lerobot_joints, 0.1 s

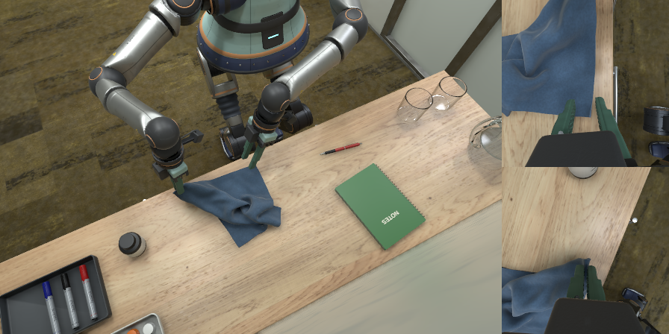R joints 54 66 -41 95 69 -104 95, 449 -440 815, 9 -12 -99, -97 -25 -6, 4. L joints 88 -18 -93 55 91 -64 -11, 444 -231 790, 9 -37 -92, -99 -11 -5, 28. Torso joints 203. Camera 828 -391 1592, -40 17 -90, 43 90 -2
{"right_j1.pos": 54.2, "right_j2.pos": 65.8, "right_j3.pos": -40.9, "right_j4.pos": 95.4, "right_j5.pos": 68.7, "right_j6.pos": -104.2, "right_j7.pos": 95.0, "right_grip.pos": 5, "left_j1.pos": 87.5, "left_j2.pos": -18.3, "left_j3.pos": -93.0, "left_j4.pos": 55.0, "left_j5.pos": 90.9, "left_j6.pos": -64.3, "left_j7.pos": -11.5, "left_grip.pos": 35, "t1.pos": 202.5}

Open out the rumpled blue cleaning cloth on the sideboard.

{"right_j1.pos": 54.4, "right_j2.pos": 65.8, "right_j3.pos": -40.8, "right_j4.pos": 95.3, "right_j5.pos": 68.7, "right_j6.pos": -104.5, "right_j7.pos": 95.0, "right_grip.pos": 0, "left_j1.pos": 85.8, "left_j2.pos": -17.9, "left_j3.pos": -94.8, "left_j4.pos": 55.1, "left_j5.pos": 90.2, "left_j6.pos": -62.3, "left_j7.pos": -11.5, "left_grip.pos": 35, "t1.pos": 201.1}
